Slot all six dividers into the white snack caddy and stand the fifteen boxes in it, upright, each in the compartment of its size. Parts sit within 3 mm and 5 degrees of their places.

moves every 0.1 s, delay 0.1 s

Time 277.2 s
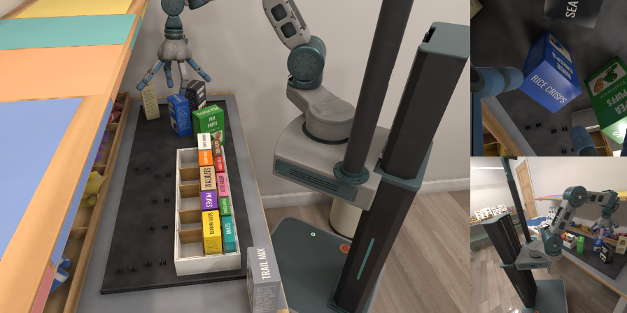C538 R447627512495598482554488417088t500446659i620500641m500553659r380500642e518544513

Rt500464500i474500516m500538499r526500516
Rt500476497i480500510m500529496
Rt500486496i489500505
Rt500493498
hold
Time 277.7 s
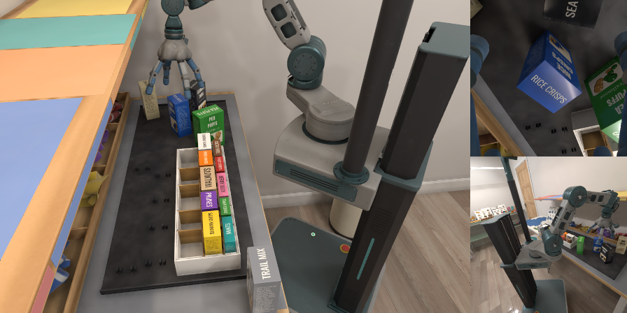C538 R447627512495598482554488417161t500409658i594500657m500592658r405500657e518544513

R500500500501502499500t500505500i493500500m500494500r507500500
R500501500502511498500t500512500i487500500m500488500r513500500
R499503499504520496500t500511500i488500500m500488500
R499505498505526495500t500511500i488500500m500489500r511500500
R499505498505528494500t500511500i488500500m500489500r511500500
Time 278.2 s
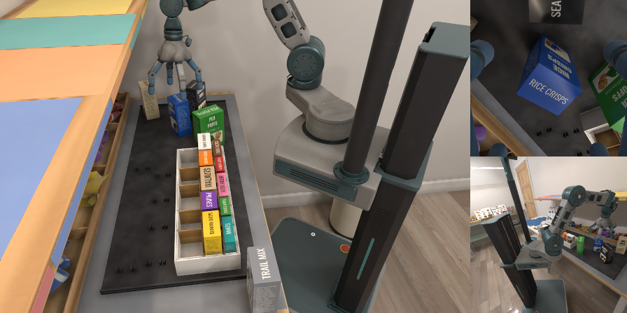C538 R447628512496599486536489407145t500418658i582500658m500582658r417500658e518544512

R500505498506529495500t500511500i488500500m500489500r511500500
R500505499507529496500t500511500i488500500m500489500r511500500
R500505498506526497500t500511500i488500500m500489500r511500500
R500505498505522498500t500511500i488500500m500489500r511500500e497502493
R500503499504514498500t500511500i488500500m500489500r511500500
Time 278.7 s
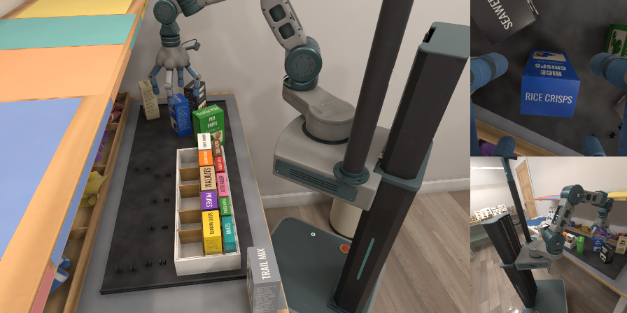C538 R447631511499600497486497401113t500435658i565500658m500566658r433500658e516543506

R501501500502505499500t500504500i495500500m500490500r511500500
Rt500504500i495500500m500496500r504500500
Rt500503500m500496500r504500500
Rt500504499i494500499m500495499r504500499
R500504500r505500499
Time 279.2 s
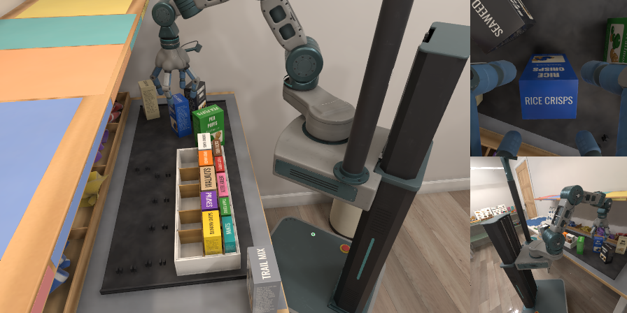C538 R447632511500600500478500402094t500444658i556500658m500556658r443500658e515543505

R500512500500499500500t500508499i487500498m500487498r513500498
R500516500t500499500i502500500m500501500r499500500
R500516500i504500501r497500501
R500512500m500507501r494500501
Rt500499500
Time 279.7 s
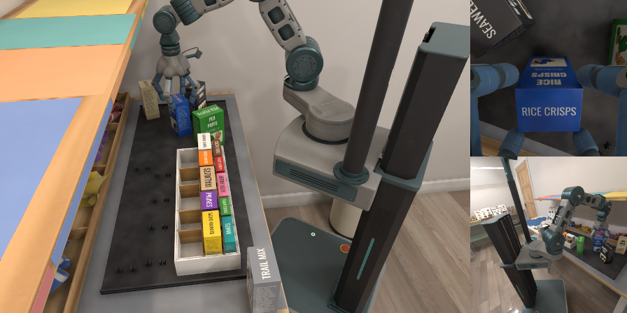C538 R447638511501600500479500402088t500446657i553500657m500552657r447500657e514545505

hold
hold
Rt500505500i495500500m500495500r505500500
hold
Rt500505500i495500500m500495500r505500500
Rt500505500i495500500m500495500r505500500
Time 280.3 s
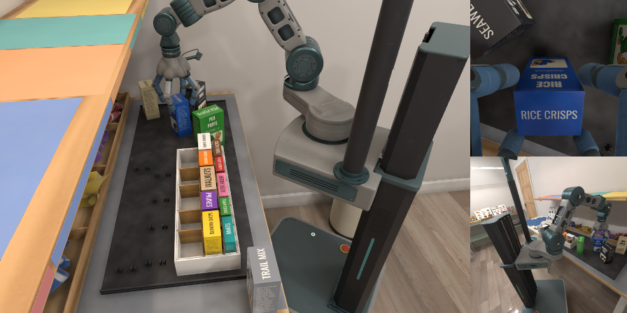C538 R447639511500600500479500402083t500449657i551500658m500551658r449500658e513545505

Rt500505500i495500500m500495500r505500500
Rt500505500i495500500m500495500r505500500
Rt500502500i495500499m500495499r505500499
Rt500507498i487500497m500487497r513500497
Rt500513497i479500494m500479494r522500494
Rt500514496i477500493m500477493r523500493
Ri478500494m500478494r522500494
hold
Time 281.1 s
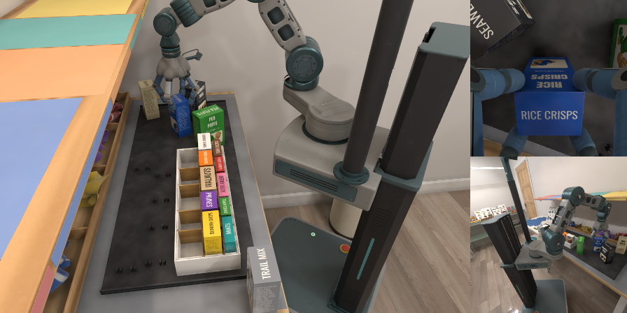C538 R447639511500600500479500402072t500455657i546500657m500546657r454500657e513545505

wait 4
R501491497500501501500
R501482493500504501500
R502474481500508500500
R503471467500512500500
R505474456501513499500
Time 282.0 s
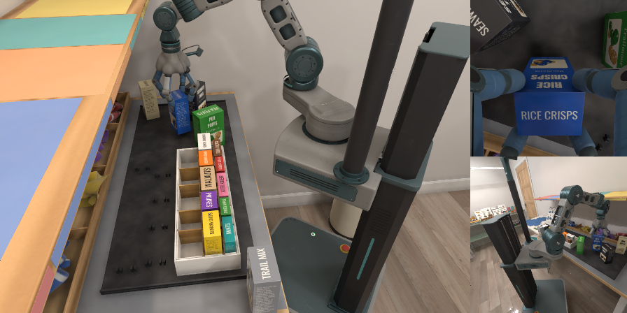C538 R448631506499600500471500404072t500455657i546500657m500546657r454500657e517542502

R507478451501512499500
R508482449500510499500
R510485448500509498500
R513488447500508498500
R513490447500507499500
